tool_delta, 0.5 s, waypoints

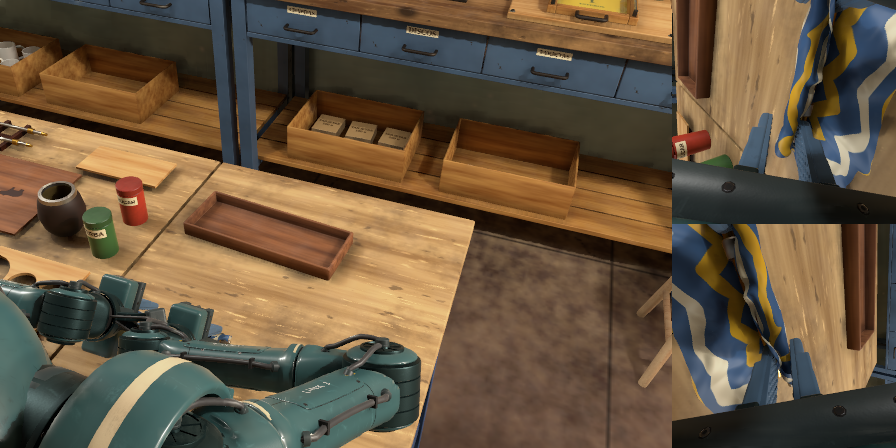R -163 787 679, 24 64 72, 21 -76 61, 14. L -270 781 712, 23 72 66, -23 70 -68, 24. Base. Camera 816, 2 63 77, 100 -4 0

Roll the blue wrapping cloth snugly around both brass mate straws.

R500500500500500500496 L500498499464500500500 B500500500
